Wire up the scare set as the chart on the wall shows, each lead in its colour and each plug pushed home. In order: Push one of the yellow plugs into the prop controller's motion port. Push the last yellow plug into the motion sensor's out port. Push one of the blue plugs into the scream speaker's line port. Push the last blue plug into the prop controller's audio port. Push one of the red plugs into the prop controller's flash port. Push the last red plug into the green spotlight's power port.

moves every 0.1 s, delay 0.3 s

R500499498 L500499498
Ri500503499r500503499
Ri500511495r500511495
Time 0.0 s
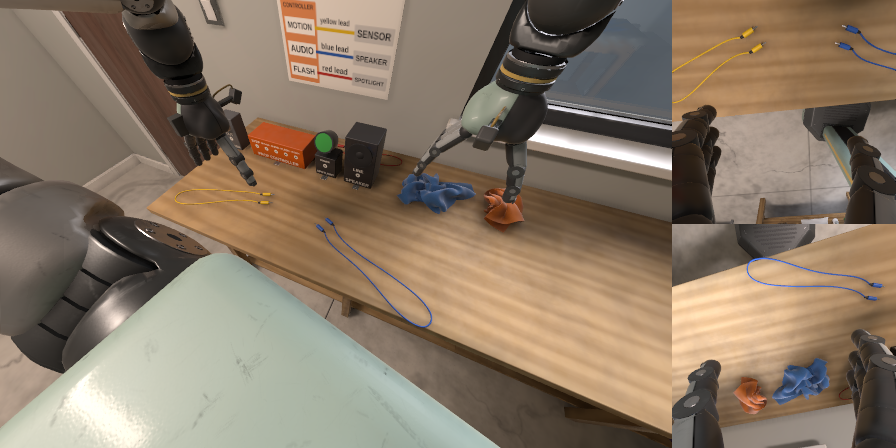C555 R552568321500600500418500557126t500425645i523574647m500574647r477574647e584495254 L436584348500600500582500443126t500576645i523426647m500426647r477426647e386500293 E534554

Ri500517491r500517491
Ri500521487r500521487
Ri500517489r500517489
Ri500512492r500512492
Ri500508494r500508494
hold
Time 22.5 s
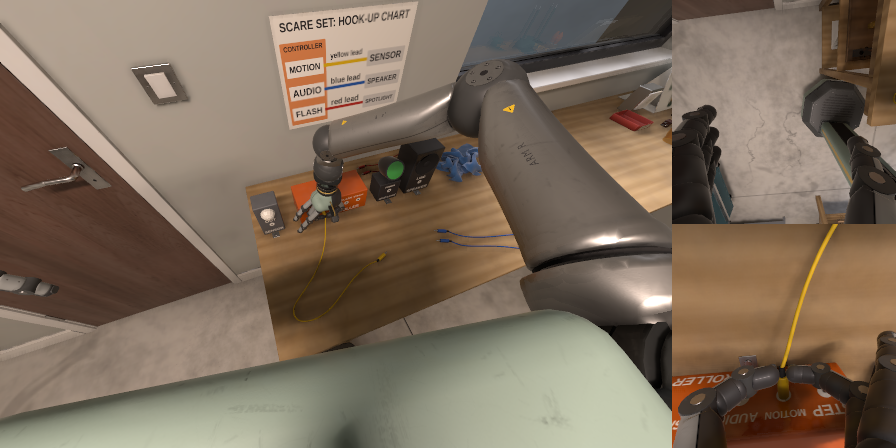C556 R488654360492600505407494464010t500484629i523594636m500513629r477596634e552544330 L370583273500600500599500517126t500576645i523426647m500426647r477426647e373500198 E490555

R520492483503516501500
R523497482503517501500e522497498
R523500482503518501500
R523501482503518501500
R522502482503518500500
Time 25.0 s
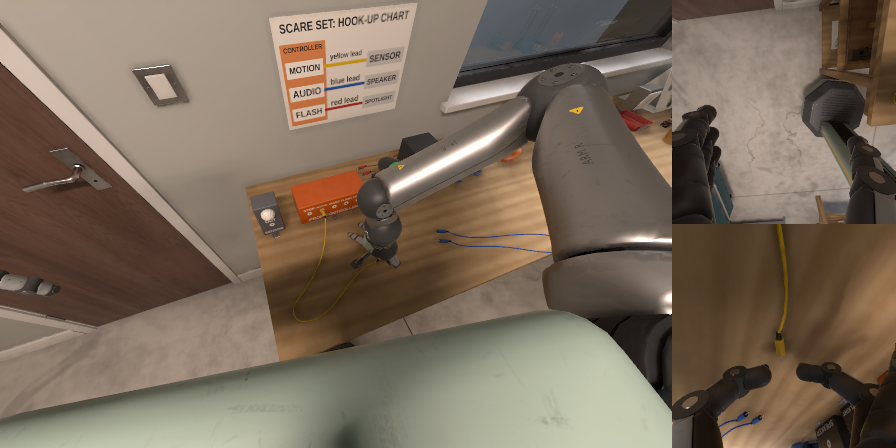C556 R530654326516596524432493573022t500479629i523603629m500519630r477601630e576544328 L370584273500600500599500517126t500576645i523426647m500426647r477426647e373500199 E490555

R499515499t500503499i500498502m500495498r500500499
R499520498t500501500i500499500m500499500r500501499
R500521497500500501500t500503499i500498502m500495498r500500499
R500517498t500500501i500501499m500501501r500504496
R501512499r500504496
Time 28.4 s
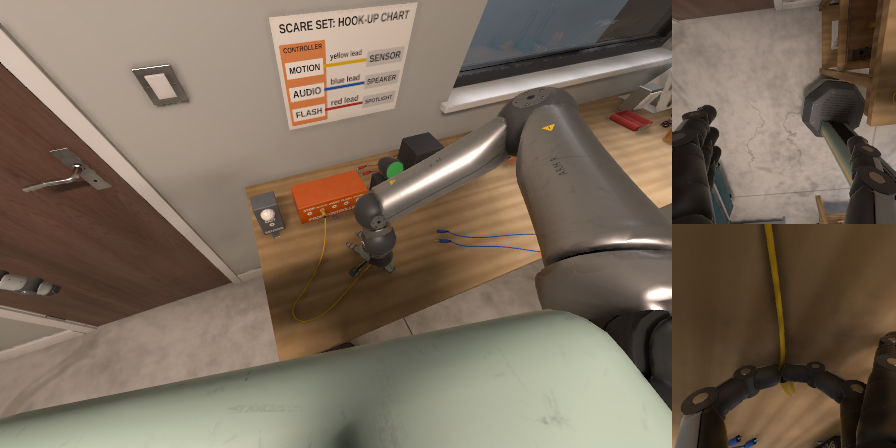C556 R528662325514596524429493570000t500488628i523596635m500506631r477598633e573552328 L370584273500600500599500517126t500576645i523426647m500426647r477426647e373500199 E490555

R457492505499482501500t500505497i500499501m500491494r500497502e471494503
R457498505499482500500t500506497i500496503m500490493r500496503
R456499505499482500500m500489493r500495503
R455500504499482501500i500497502
R456501503499482501500t500507497i500497502m500487492r500497502e470502500
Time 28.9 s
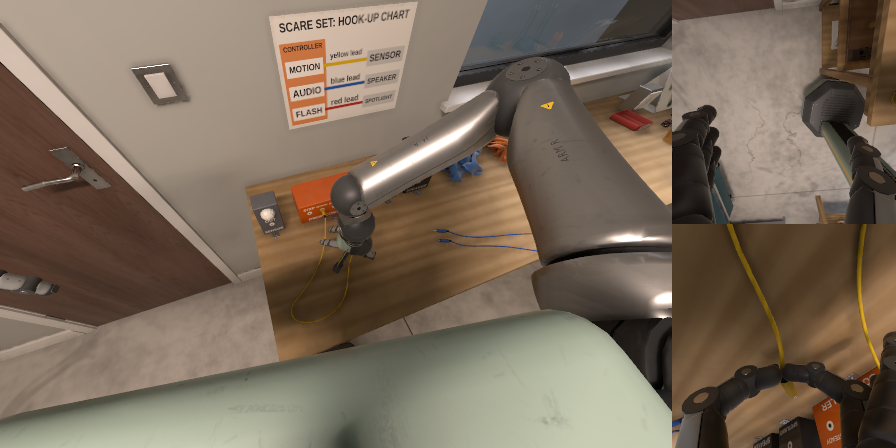C556 R508651328506596526410494544000t500489628i523596635m500506631r477593637e564543330 L370583273500600500599500517126t500576645i523426647m500426647r477426647e373499199 E490555

R454500503499482501500t500507496i500496502m500487491r500495503e469501499
R454499504499482500500t500508496i500496503m500486491r500495503e467500497
R454499504499482500500t500508495i500495503m500485489
R455498504499482500500t500509495i500495503m500484489r500496502
R455498504499482501500i500498501r500496502
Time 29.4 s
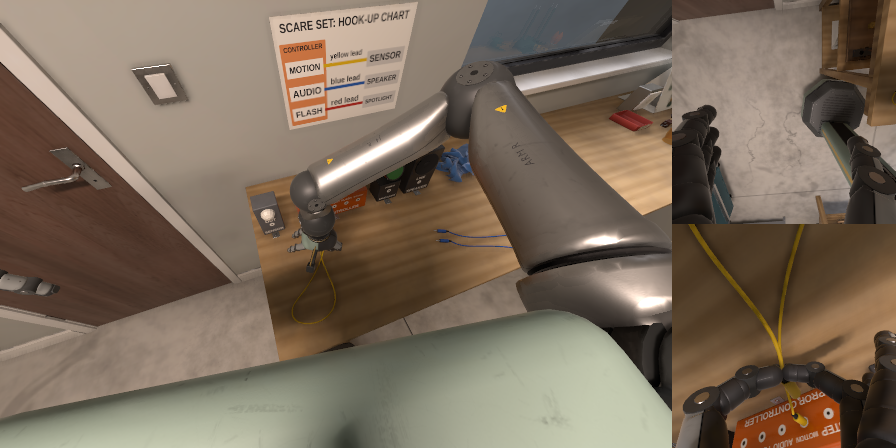C556 R483653331497597524401494511000t500490628i523590639m500506631r477586641e547544330 L370584273500600500599500517126t500576645i523426647m500426647r477426647e373500199 E490555

R458504504499482501500i500497501
R460512505499481500500i500497501r500497501e470509492
R470514509500485500500t500510494i500496502m500483488r500497501e473510492
R481510514500490501500t500511493i500495502m500481486e485506495
R492506513500495501500t500512493m500480485e491506497
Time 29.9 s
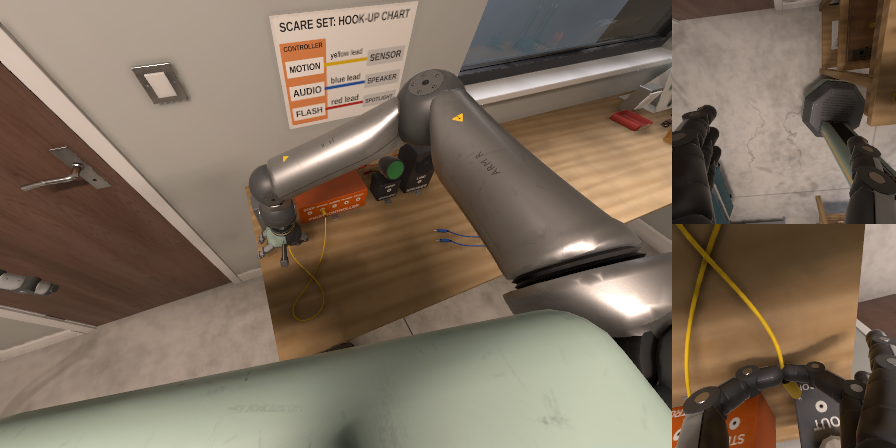C556 R459653333490598519403495477000t500490628i523584642m500506631r477581644e531546327 L371583273500600500599500517126t500576645i523426647m500426647r477426647e374499199 E490555

R498501508i500498501r500501500
Rt500509495i500498501m500484489r500499500
hold
hold
R509496492502500501500
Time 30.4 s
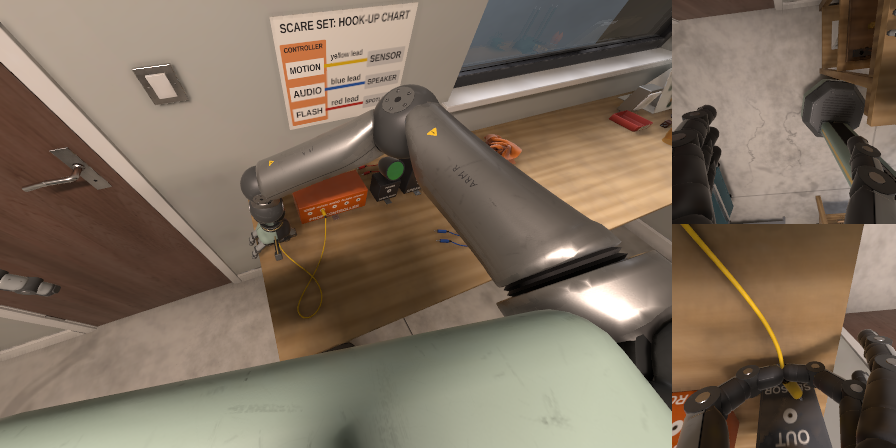C556 R451658339488598517407494465000t500490629i523579644m500506632r477579645e523549325 L371584273500600500599500517126t500576645i523426647m500426647r477426647e373500199 E490555

R519496484503500502500
R524505479504500502500
R524517477504500502500
R516522484
R507520493501501501500
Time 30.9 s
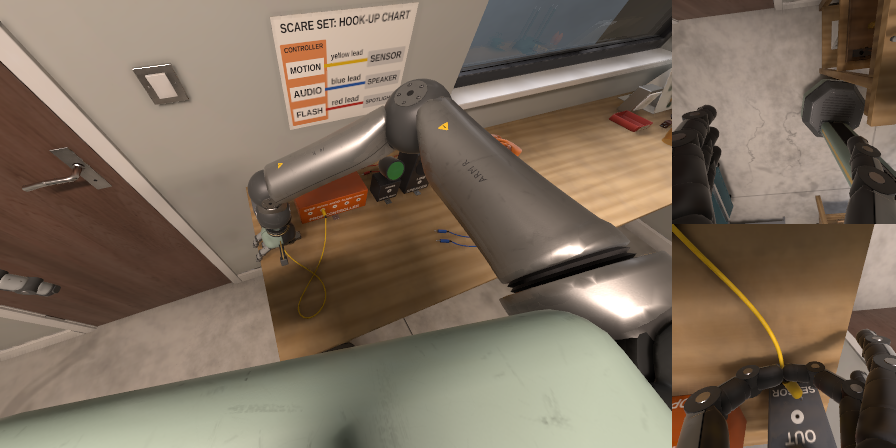C556 R456658335486597520407494464000t500490629i523578645m500506632r477577645e527548326 L371584273501600500599499517126t500576645i523426647m500426647r477426647e374500199 E490555

R502511498
Rt500511493m500481486
R501505499t500513491m500478483
Rt500515490m500475480
Rt500516488m500473477
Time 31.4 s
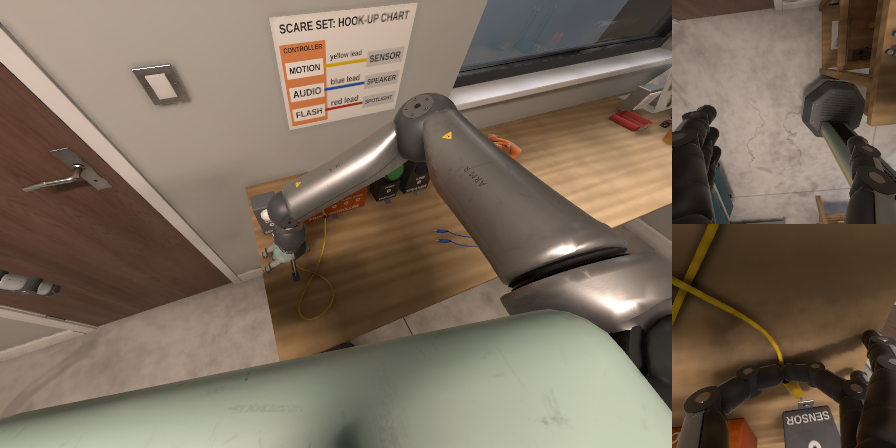C556 R461665330482596523407491465000t500490629i523582643m500506632r477577645e532553328 L370584273500600500599500517126t500576645i523426647m500426647r477426647e373500199 E490555

Rt500518487m500471474
R501499500500500500500t500519485m500470472
hold
hold
R501500499
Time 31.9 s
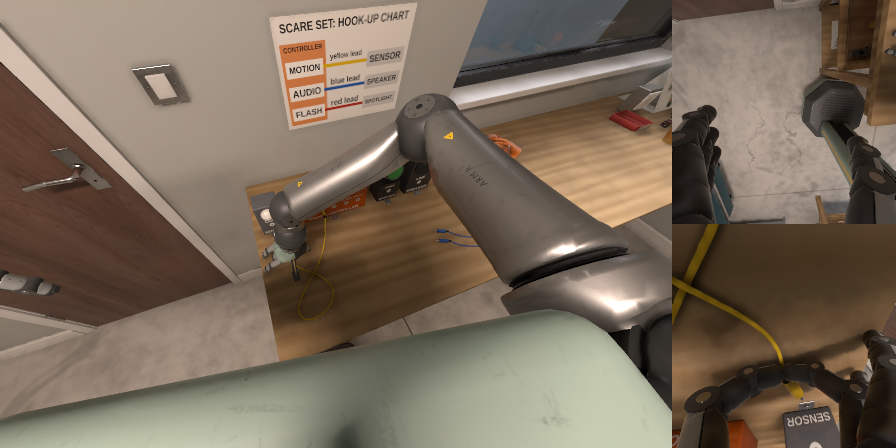C556 R461665330481596522407490465000t500491629i523582643m500506632r477577645e533554328 L370584273500600500599500517126t500576645i523426647m500426647r477426647e373500199 E490555

hold
R501499499500500500500
hold
hold
hold
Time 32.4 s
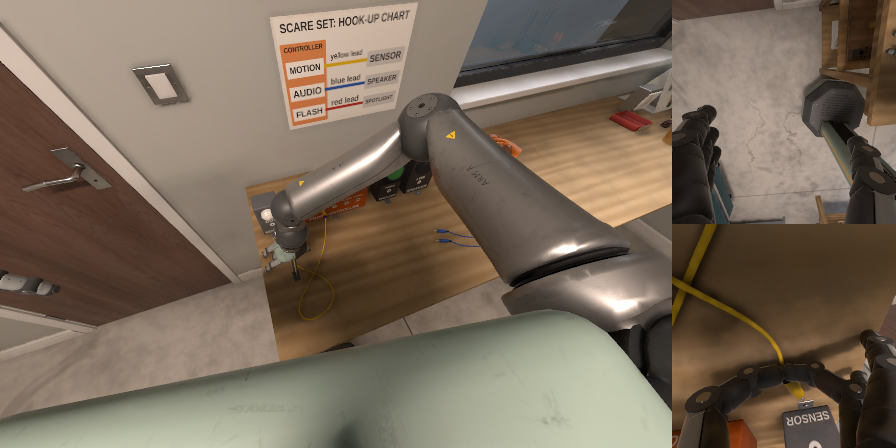C556 R461665330481596522407489465000t500491629i523580644m500506632r477577645e534554329 L371584273500600500599500517126t500576645i523426647m500426647r477426647e373500199 E490555

Rt500518486m500470473r500501500
Rt500512490i500504498m500478481r500507497
Rt500499498i500514492m500497494r500516491
Rt500490500i500516491m500511499r500519489
Rt500489501i500513491m500514499r500516489
Rt500489502i500512491m500515501r500512491
Rt500494501m500507501
